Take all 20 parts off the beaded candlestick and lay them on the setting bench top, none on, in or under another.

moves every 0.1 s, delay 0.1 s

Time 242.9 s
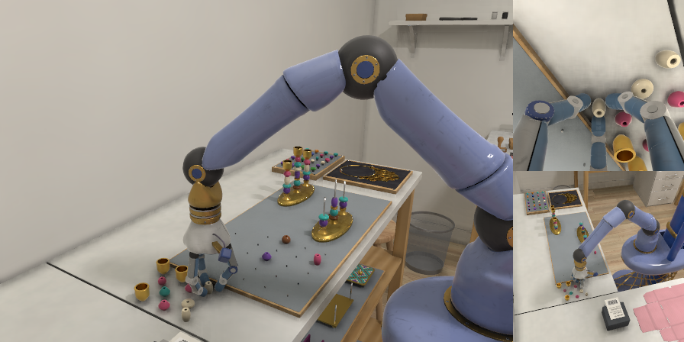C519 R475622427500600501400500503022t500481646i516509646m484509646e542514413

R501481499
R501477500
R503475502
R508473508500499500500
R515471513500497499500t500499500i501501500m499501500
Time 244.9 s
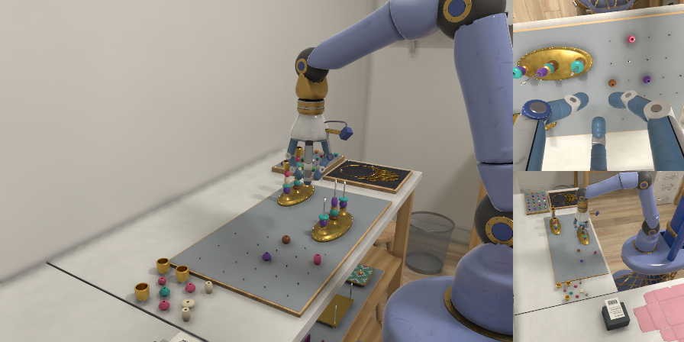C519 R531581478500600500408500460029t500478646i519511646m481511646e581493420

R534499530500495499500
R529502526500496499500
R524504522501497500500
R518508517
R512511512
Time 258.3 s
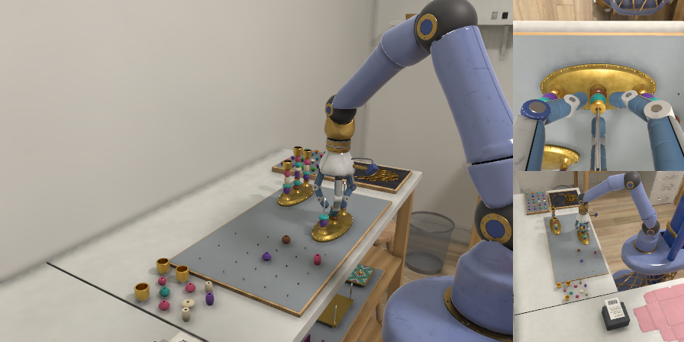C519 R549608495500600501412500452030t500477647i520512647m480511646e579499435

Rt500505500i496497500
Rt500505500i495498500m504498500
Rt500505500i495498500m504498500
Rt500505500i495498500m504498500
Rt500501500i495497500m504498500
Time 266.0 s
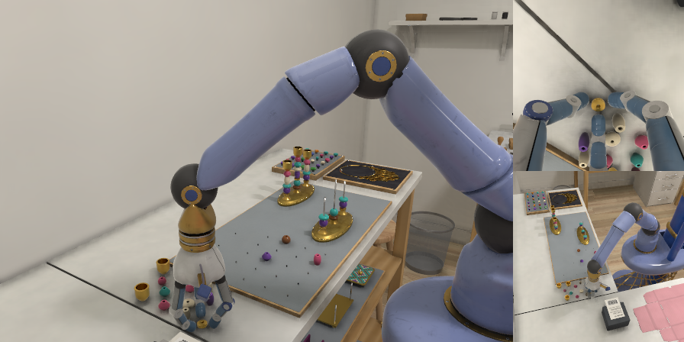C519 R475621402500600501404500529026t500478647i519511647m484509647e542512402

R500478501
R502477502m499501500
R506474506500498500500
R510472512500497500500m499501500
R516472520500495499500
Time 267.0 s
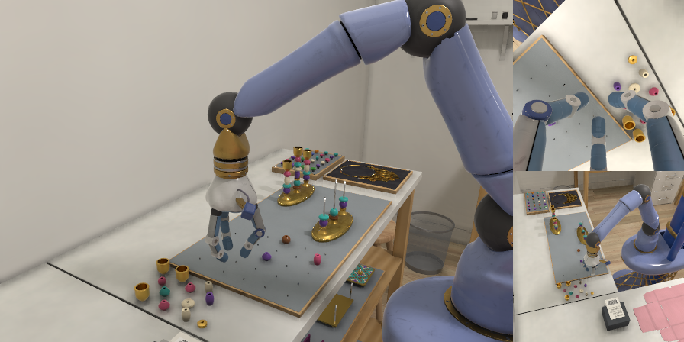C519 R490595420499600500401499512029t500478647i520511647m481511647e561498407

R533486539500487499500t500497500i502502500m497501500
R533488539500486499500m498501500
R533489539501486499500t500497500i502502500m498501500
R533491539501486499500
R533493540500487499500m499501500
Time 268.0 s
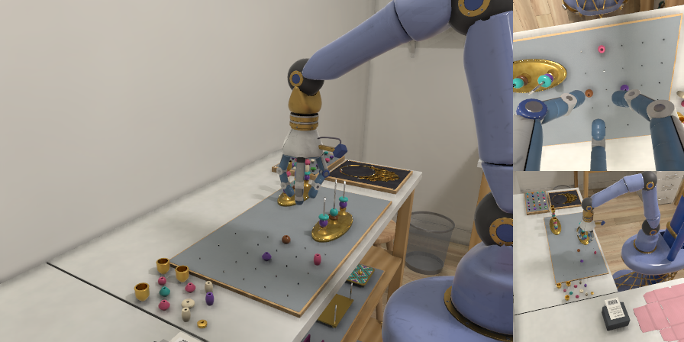C519 R525586463499600500407499463038t500473647i523514647m477513647e582491414

R527503533501492499500
R524505528501494500500
R520507524
R516510519500498500500
R510513512
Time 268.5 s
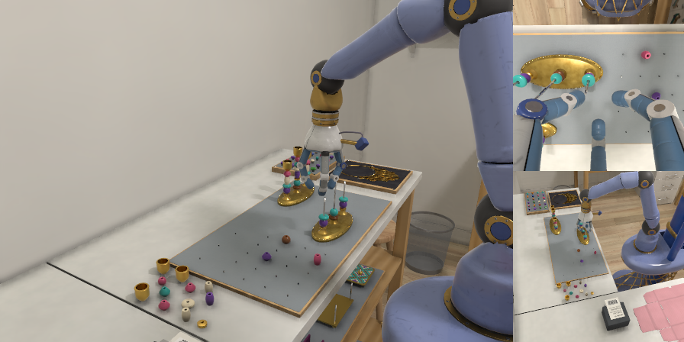C519 R538589479499600500412499453038t500473647i523514647m477513647e584492420

R505516506
R502519502
R501521500
R500522500
R500521500
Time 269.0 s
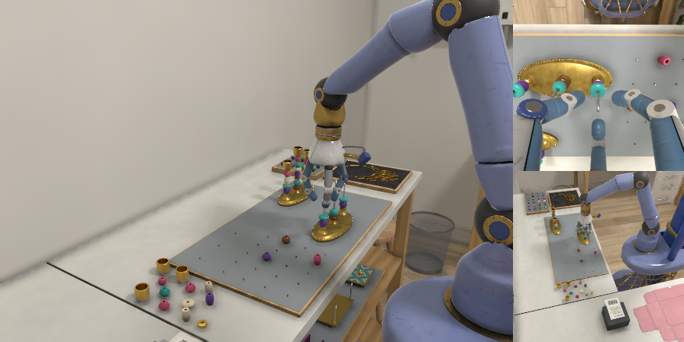C519 R540598481500600500412499452038t500473647i523514647m477513647e581494424

R500520499
R500518499501500500500
R500514500
R500509500
R500505500
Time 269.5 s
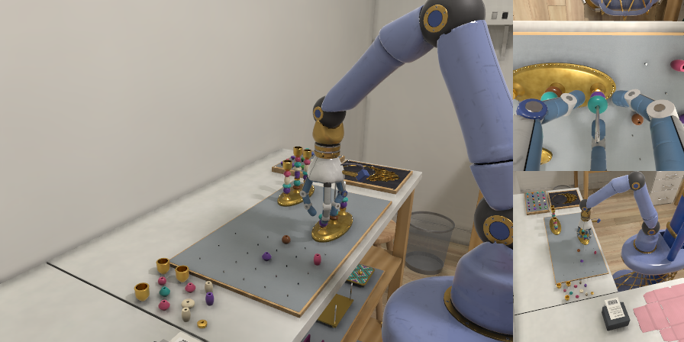C519 R540608481500600500412500452038t500473647i523514647m477513647e578496428

hold
hold
Rt500504500i497497500m503499500
Rt500506500i495496500m504497500
Rt500506500i495496500m504497500
Rt500506500i494497500m504497500
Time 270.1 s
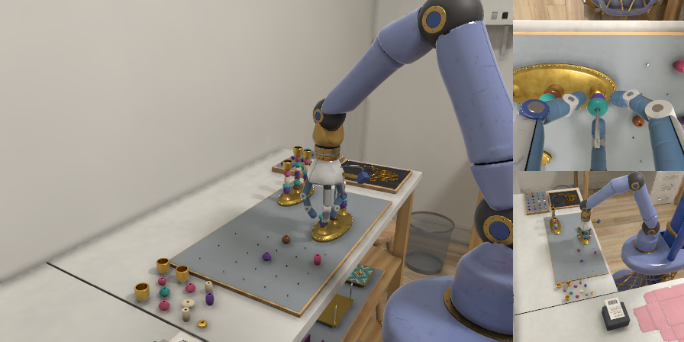C519 R540609481500600501412500452032t500476647i521512647m479512647e578497428

Rt500506500i494497500m505498500
Rt500501499i494497499m505498500
Ri499499499m505497500
Rt500506498i494496497m504497498
Rt500509498i491495496m506497497
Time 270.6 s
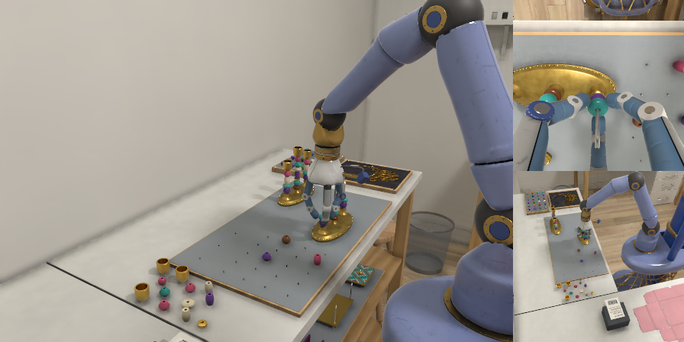C519 R540609481500600501412500452023t500479647i516509648m483509648e578497428

Rt500508498i492496497m504498497
Rm504497497
R500499500t500506497
R500496500
R500492500
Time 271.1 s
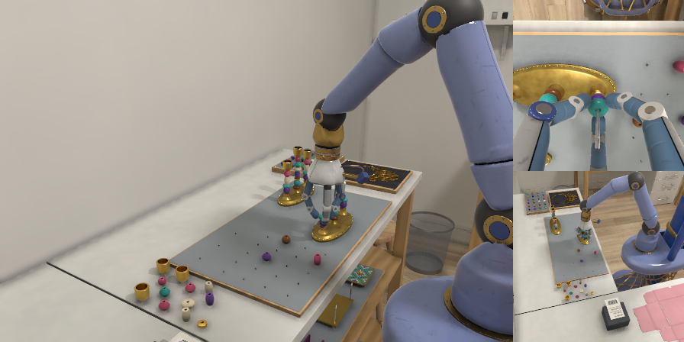C519 R540609481500600501412500452022t500481647i516509648m484510646e578496428

R500486500
R500481501
R500478500
R500478500i492495496m506496498
R500477500m506496497
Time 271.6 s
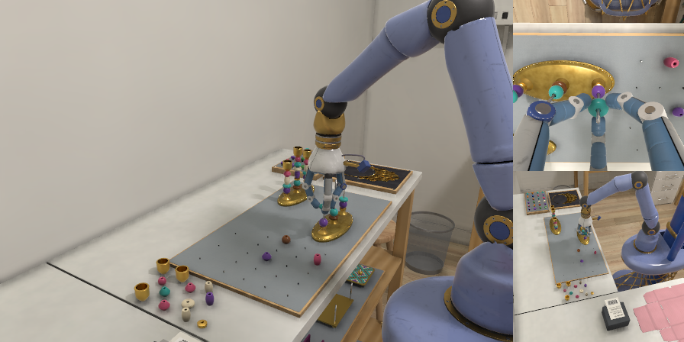C519 R540601481500600501412500452022t500481647i516509648m483510646e581494425

R499478500
R498480498t500507498
R495483494t500506498
R490488489500501500500i493495497m505497498
R485492483500502500500
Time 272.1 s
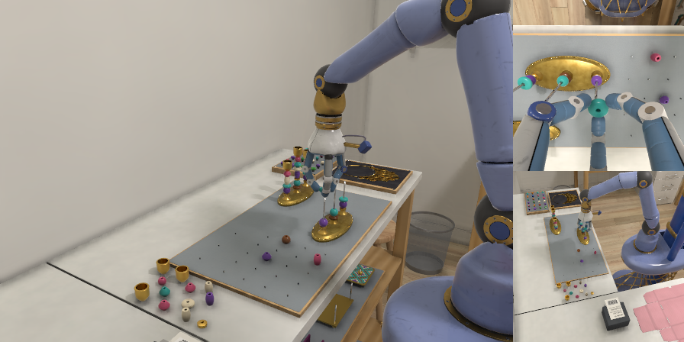C519 R539590480500600501412500452021t500481647i516509647m483509646e584492421

R480495477499503500500
R475496471499505500500
R470498466500507500500
R467500463500508500500
R466503461499509500500i492495496m506496498
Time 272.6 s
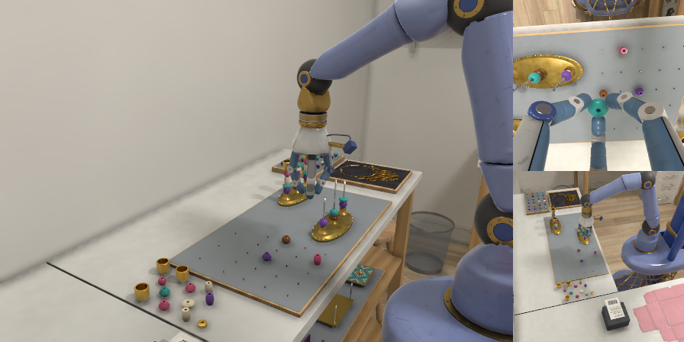C519 R527587467500600501409500459022t500481647i516509648m483510646e583491416

R465505461499511500500t500507497i491494495m507496497
R464507461500511500500
R465508460500511501500m507495496
R466511460499511501500
R466514461499511501500
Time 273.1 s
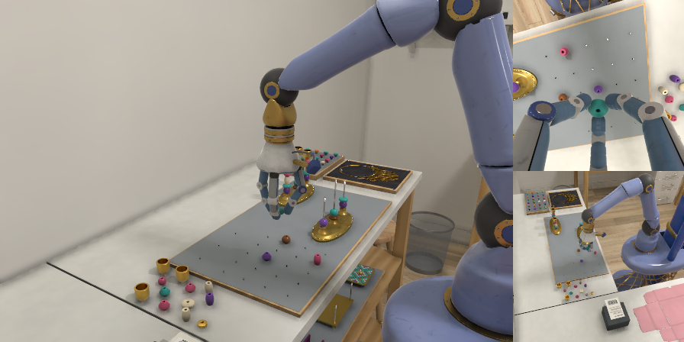C519 R509590445500600501402501478021t500482647i515509647m483509647e575493413

R466518462500511501500
R468522463500510500500
R473525468500508500500
R478529475500507501500
R485529482499505501500
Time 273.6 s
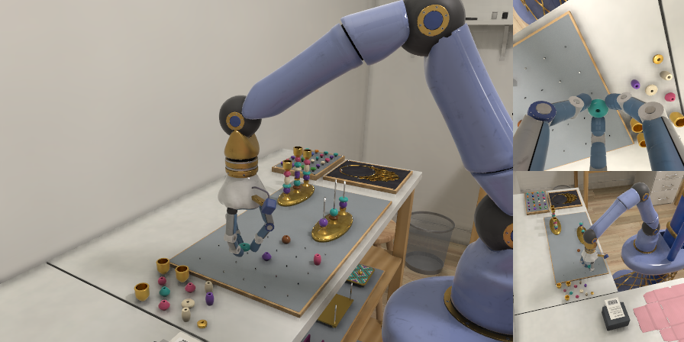C519 R492600425501600501400501497021t500482647i515509647m483509646e561498411

R490528488499504501500
R495524494
R498520498
R500517500t500506498i493495497m506497498
R500515501t500505498i494496497m505497498
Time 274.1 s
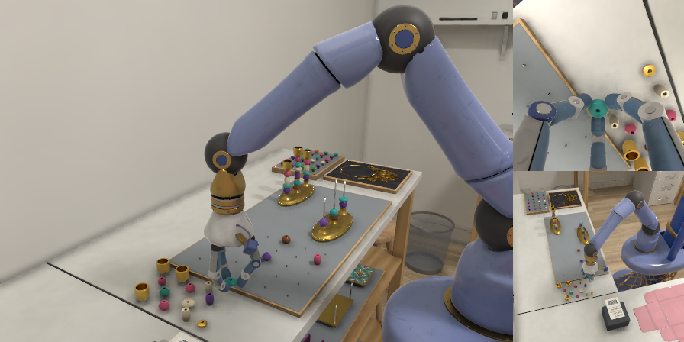C519 R487615419501600500400501503021t500482647i515509647m483509646e552504410

R500514500
R500514500
R500511500
R501508501
R500504501
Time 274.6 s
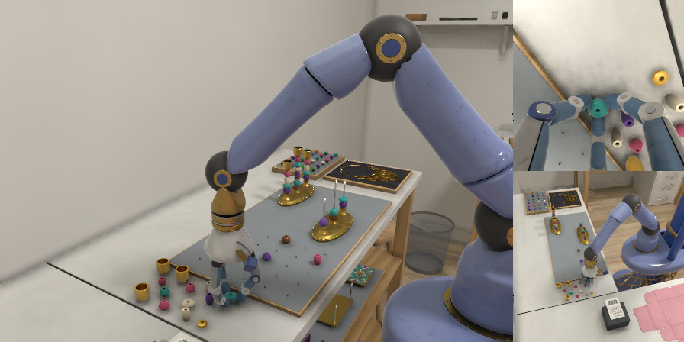C519 R487622419500600500400500503022t500481647i516509647m483509647e549507411

R500501500
hold
Rt500506498i493495497m506496497
R500501500t500505498i495496498m505497498
Rt500502499i498499499m502499499
Rt500499500i501500500m499500500
Rt500498500i501501500m499501500
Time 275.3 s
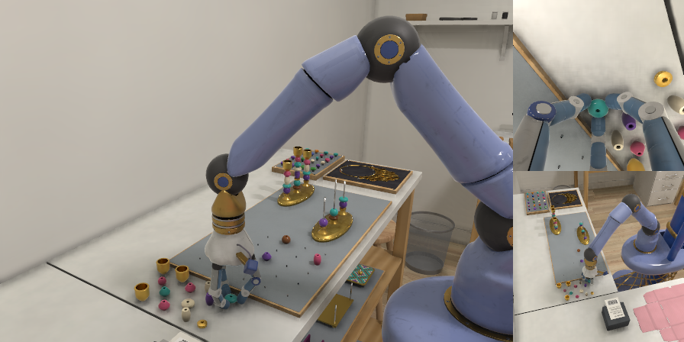C519 R487623419500600500400500503022t500481647i516509647m483509647e548508411

Rt500498500i502501500m498501500
Rt500497500i503501500m498501500
Rt500494500i506503500m496503500
Rm495503500
Ri505503500
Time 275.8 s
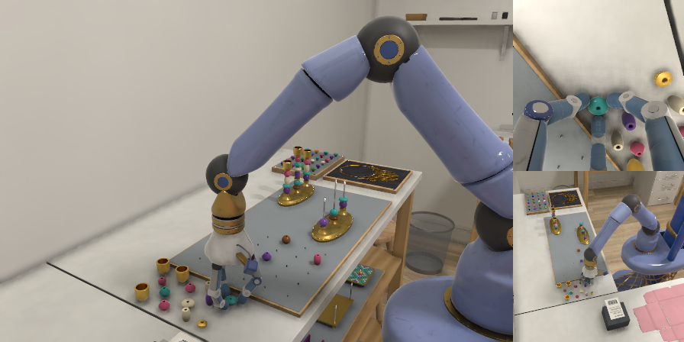C519 R487623419500600500400500503028t500478647i518510647m481511646e548508411

Rm497502500
hold
Rt500501500i499500500m501500500
Rt500505498i494497498m506497498
Rt500506498i492496497m507496497
Rm506496498
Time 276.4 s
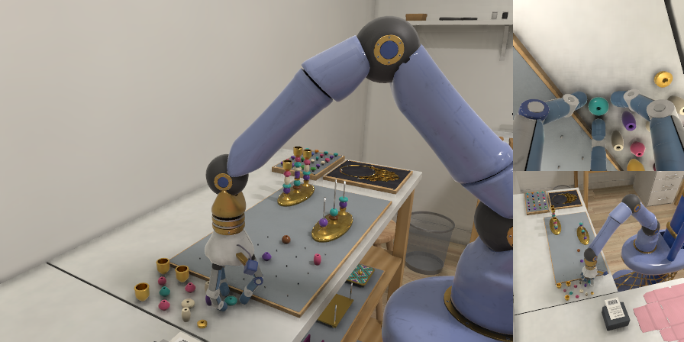C519 R487623419500600500400500503033t500477646i521512646m478513646e548508411

R500499500t500497502i503501502m498501502
R500496500
R500492500t500496501
R500486500
R500482501i501501500
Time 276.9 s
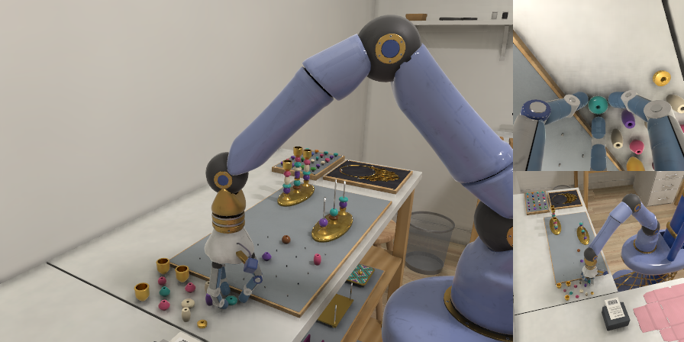C519 R487622419500600500400500503031t500476647i520511647m480512646e549507411

R501479501
R502476502
R506474506500499500500
R510472513500498500500
R516471521500497500500
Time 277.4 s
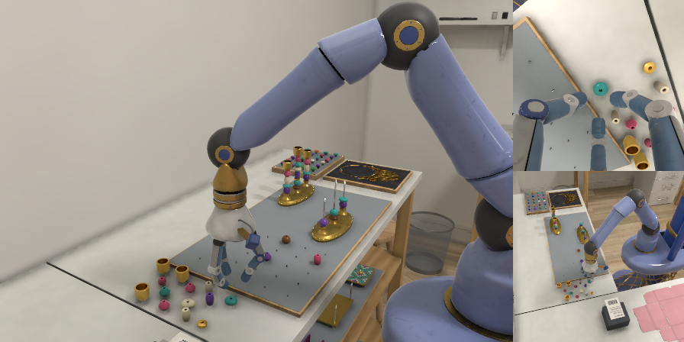C519 R488610420500600500400500502032t500476646i521512647m480512647e555502410

R521472527500496500500m499500500
R526475532500495499500
R528477536500495499500t500499500i501501500m499501500
R529479537500494499500m499501500
R531481538500493499500t500498500i501501500m499501500
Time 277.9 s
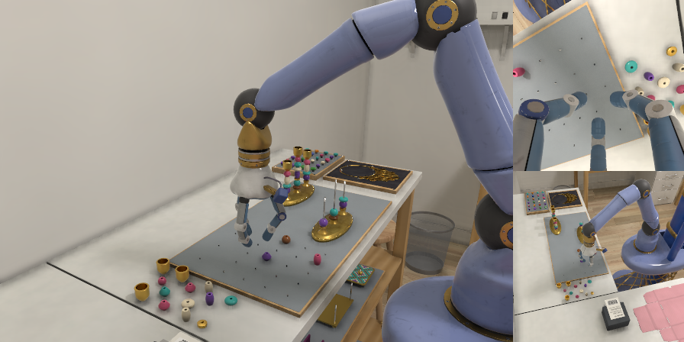C519 R499596435499600500400499494033t500476646i521512647m479512647e568495413

R531483539501492499500
R532485539501492500500i501500500m499501500
R532487539500492500500
R533489540500492499500t500499500i501500500m499501500
R532491540500492499500m499500500
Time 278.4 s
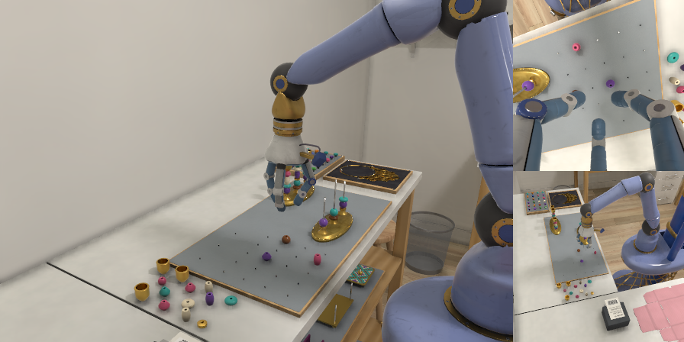C519 R516587456499600500402499480036t500474646i522513647m478513647e579492415

R532492540501492499500
R532494540501492499500
R533496541500493499500
R532497541500493500500
R533499541501493500500
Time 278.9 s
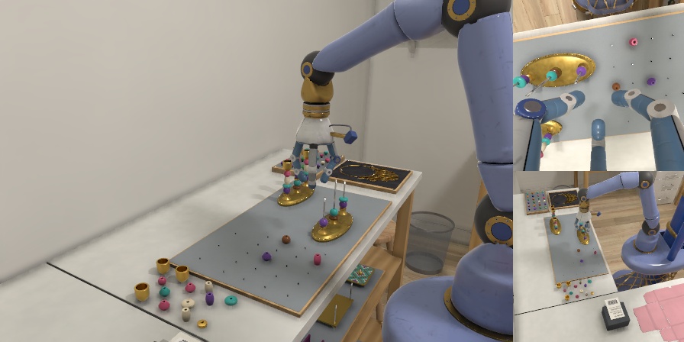C519 R533583479500600500406500465038t500473646i523513647m477513647e583492420

R533501540501494500500
R531503538501494500500
R529505535501495499500
R526507531501496499500
R521511526500498500500
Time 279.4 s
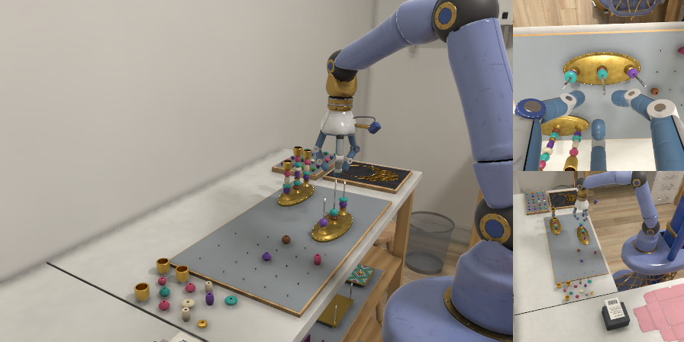C519 R550584500500600500411500455038t500473646i523513647m477513647e584496430

R516515520500499500500
R510518512
R504520505
R501522502
R500522501
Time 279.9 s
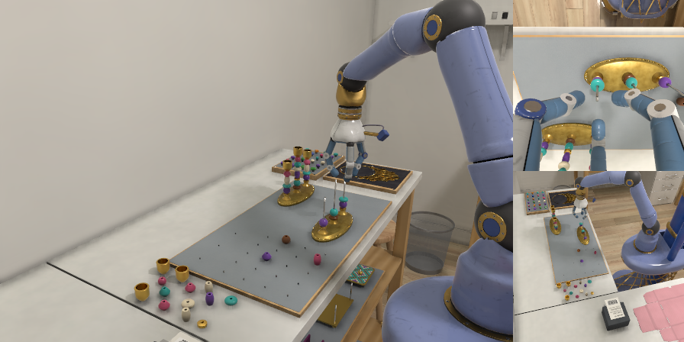C519 R557593509500600500412500452038t500473646i523513647m477513647e584500438

R500521499
R500521499
R500520500
R500519500
R500513500
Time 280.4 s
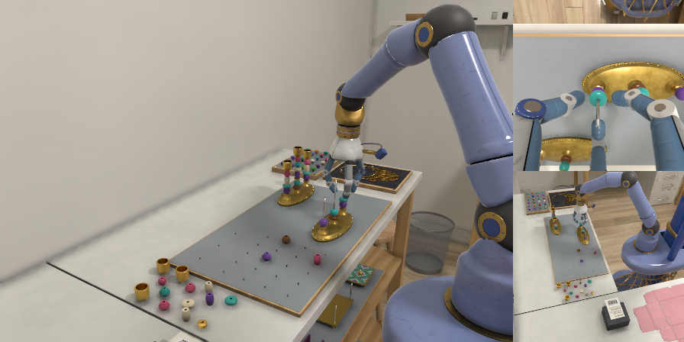C519 R557604509500600500412500453038t500473646i523513647m477513647e582502442

R500508500
R500504500
hold
hold
Rt500502500i497499500m503499500
Rt500504500i495497500m505497500
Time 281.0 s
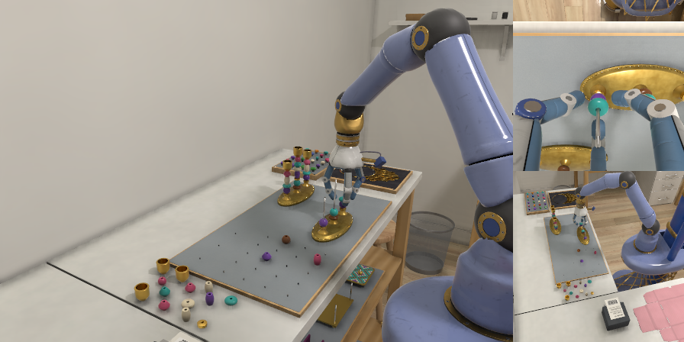C519 R557609509500600500412500453038t500473646i523513647m477513647e581504444

Rt500504500
Rt500504500i495497500m505497500
Rt500504500i495497500m505497500
Rt500504500i495497500m505497500
Rt500504501i498499500m503499500
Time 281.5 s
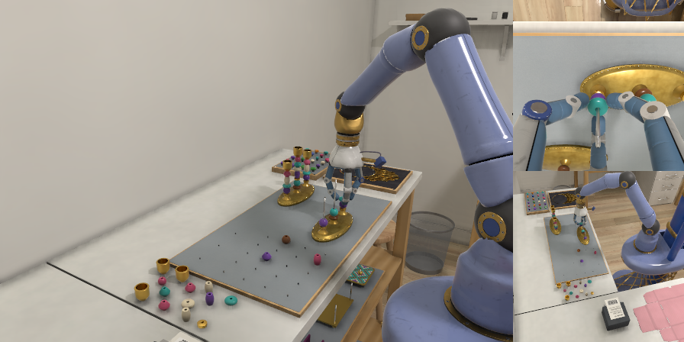C519 R557609509500600500412500453024t500479646i516509647m483510647e581504444

Rt500501499i497498498m503498498
Rt500504498i492496496m508496496
Rt500505497i491495495m509495495
R501500500i492496496m508495496
hold
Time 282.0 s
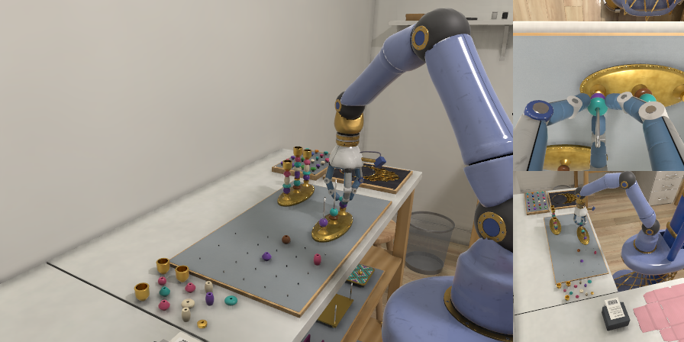C519 R557609509500600500412500453021t500480646i515509647m484509647e581504444

hold
R500496500
R500492500
R501486500
R501482500
R500479500
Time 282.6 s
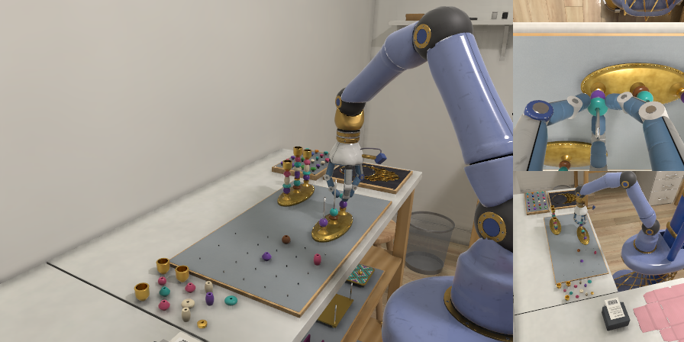C519 R557605509500600500412500453021t500481646i515509647m484509647e582503443

R500478500
R500478500
R500477500
R500478499
R498479497
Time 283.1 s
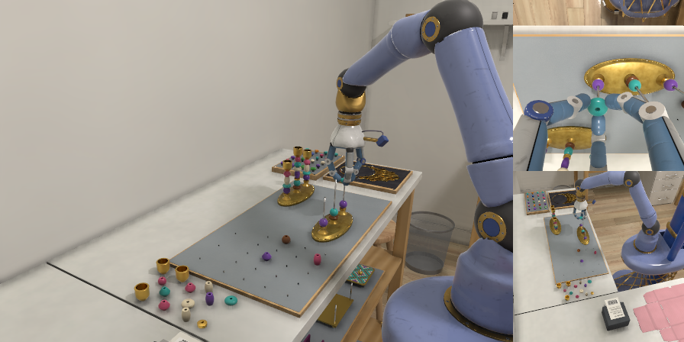C519 R557594509500600500412500453021t500480646i515509646m484509647e584500439

R492480491
R487482483
R482485476500499500500
R477488470
R473492464500499500500
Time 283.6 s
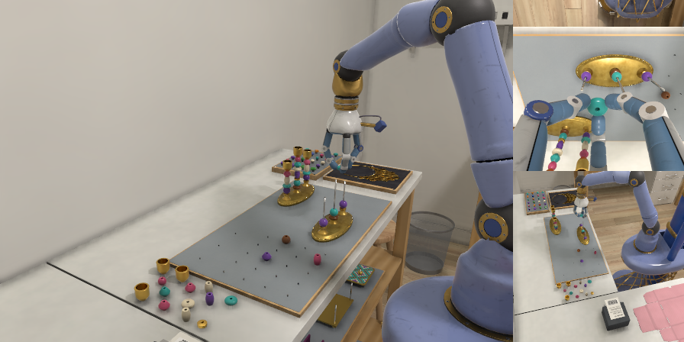C519 R552584502500600501412500452021t500480646i515509646m484509647e585496431

R470495460499499500500
R469498459499498500500
R468500458
R468501457500498500500
R469503457499498500500
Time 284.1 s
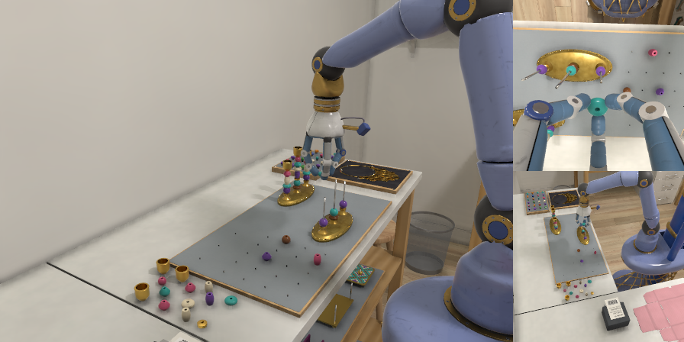C519 R537581481500600501413500450021t500480646i515509646m484509647e585492420

R469504458499498500500
R468506458499498500500
R468507458499498501500
R469508458499498501500
R469509458500498500500
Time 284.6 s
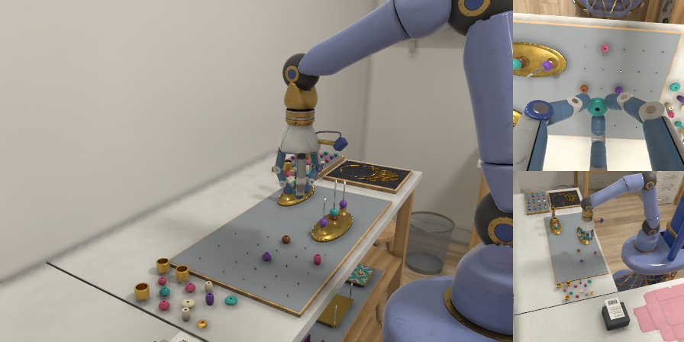C519 R520584458500600501415501447021t500480646i515509646m484509647e582491414

R468511458500498500500
R468512459499498501500
R469513460499498501500
R470515460500498501500
R471518460500498500500
